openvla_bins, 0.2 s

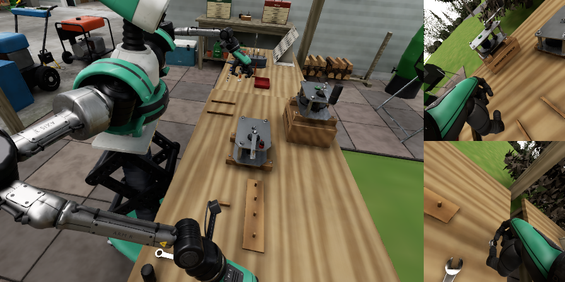R 52 343 478, -5 78 62, 95 23 -21, 7, tips 18 31 107, 18 62 108, 6 44 67, -10 41 60, -22 41 54. L 153 -330 1111, -5 78 62, -93 -26 25, 21, tips 17 -22 107, 17 -72 108, 6 -44 74, -10 -40 66, -22 -39 59. Base. Camera 1447, 5 -78 -62

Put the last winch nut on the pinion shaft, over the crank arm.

132 110 133 128 127 127 12 128 128 128 128 128 128 128 128 128 128 128 128 128 128 128 128 128 128 128 128 128 55 128 128 128 128 128 128 128 128 128 128 128 128 128 128 128 128 128 128
